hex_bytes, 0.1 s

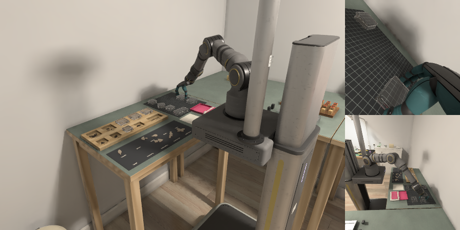R 46 564 1443, -1 100 3, -74 -2 67, 54, tips 13 4 105, 18 71 106, 3 71 106. Base. Camera 584, -1 44 90, 100 2 0

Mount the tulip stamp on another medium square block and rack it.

8007FF7F68008008008AE7FE81D7FA8007EC800800800800800800800
